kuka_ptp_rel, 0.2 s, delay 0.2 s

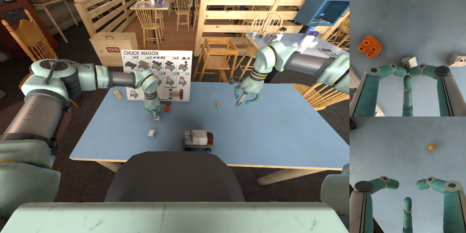R joints 102 51 -107 89 -113 98 -131, 535 -346 849, 0 0 -100, 73 -69 0, 40, tips 0 -28 133, 24 14 133, -25 14 133. L joints 93 23 -113 87 -109 81 -124, 537 116 744, 0 0 -100, -96 -28 0, 9, tips 0 12 133, 11 -6 132, -11 -6 133. Torso joints 254. Base. Head 0 52. Camera 102 -1 1282, 62 0 -79, 0 -100 0

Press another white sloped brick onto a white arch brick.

L: PTP_REL {A1 -0.14, A2 -0.14, A3 -0.01, A4 -0.10, A5 -0.06, A6 -0.08, A7 0.11}
L: GRIP(9.0)
